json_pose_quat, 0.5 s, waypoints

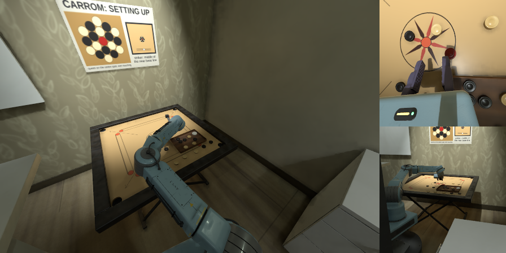R 793 35 570, 65 26 -71, 37 -93 0, 37. Base. Camera 22 152 1132, 77 -30 -56, -36 -93 0
{"arm": {"position": [0.793, 0.035, 0.570], "rotation": [0.072, -0.909, -0.175, -0.372], "gripper": 0.037}, "base": [0.000, 0.000, 0.000]}

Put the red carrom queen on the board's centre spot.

{"arm": {"position": [0.825, 0.011, 0.529], "rotation": [0.065, -0.911, -0.169, -0.370]}}
